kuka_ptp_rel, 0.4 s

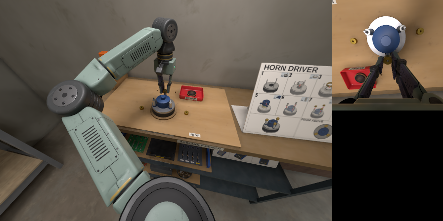R joints -51 107 69 94 71 109 148, 715 14 119, 0 0 -100, 28 96 0, 20. Torso joints 555. Base. Camera 237 1 437, 71 1 -70, 2 -100 0

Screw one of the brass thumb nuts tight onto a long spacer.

PTP_REL {A1 0.12, A2 -0.36, A3 -0.30, A4 -0.04, A5 0.38, A6 0.34, A7 3.83}
GRIP(35.2)
